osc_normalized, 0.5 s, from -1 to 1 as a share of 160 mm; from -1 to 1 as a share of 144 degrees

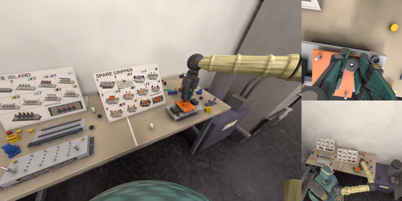R 680 -230 96, 0 0 -100, 30 -96 0, 22. Base. Camera 136 0 503, 78 1 -63, 1 -100 0

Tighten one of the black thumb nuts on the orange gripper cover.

[0.000, 0.000, 0.005, 0.000, -0.001, -0.393, 1.00, 0.000, 0.000, 0.000]
